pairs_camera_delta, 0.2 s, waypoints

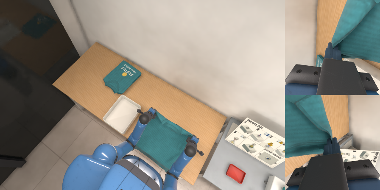R 403 329 1309, 39 -19 90, 43 -83 -36, 3. L 100 132 1398, 39 -18 90, -43 83 35, 3. Base. Camera 2388, 0 -42 -91

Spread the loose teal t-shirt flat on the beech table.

R: position x=-1 y=+0 z=-1 rotation rx=+0.0 ry=+0.1 rz=+0.0 grip=-3 | L: position x=-1 y=+0 z=-1 rotation rx=+0.0 ry=+0.0 rz=+0.0 grip=-2 | base forward=+27 left=-1 turn_left=+0.0
